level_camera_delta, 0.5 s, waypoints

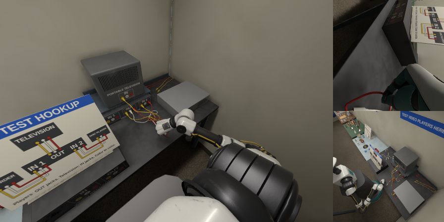R -32 594 391, -25 84 48, -89 0 -46, 0, tips 15 43 125, 17 52 126, 7 45 63, -10 43 56, -22 42 51. Base. Head -38 45. Camera 668, 1 73 69, 100 -1 0

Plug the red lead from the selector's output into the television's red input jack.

R504497487501500501500t502520492i504479491m500500501r500500500l501499500 B500500500
